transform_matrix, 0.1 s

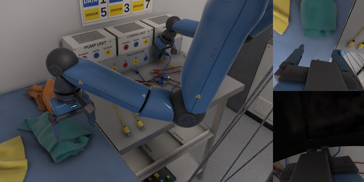R 680 -139 50, 42 0 -91, -1 -100 0, 18. L 331 474 132, 0 0 -100, 0 -100 0, 94. Base. Camera -162 613 629, 65 -48 -59, -58 -82 2
right matrix: 0.905 -0.008 0.425 0.680 -0.007 -1.000 -0.003 -0.139 0.425 0.000 -0.905 0.050; gripper: 0.018
left matrix: 1.000 0.000 -0.001 0.331 0.000 -1.000 0.000 0.474 -0.001 0.000 -1.000 0.132; gripper: 0.094
base: 0.000 0.000 0.000

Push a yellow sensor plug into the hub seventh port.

right matrix: 0.905 -0.007 0.424 0.680 -0.007 -1.000 -0.003 -0.139 0.424 0.000 -0.905 0.050; gripper: 0.033
left matrix: 1.000 0.000 0.000 0.331 0.000 -1.000 0.000 0.474 0.000 0.000 -1.000 0.132
